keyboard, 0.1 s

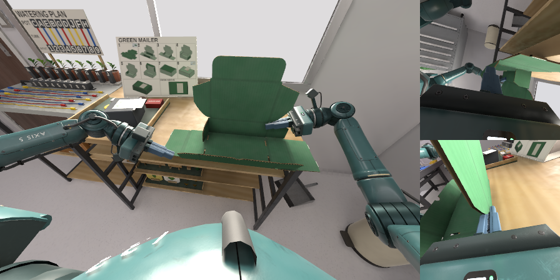R 214 308 410, -94 31 13, 14 0 99, 2. L -125 329 287, 86 50 -8, 10 0 100, 0. Base. Head 8 43. Camera 368, 0 68 73, 100 0 0

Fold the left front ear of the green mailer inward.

R> x2 L> d16 f4 s6 e1
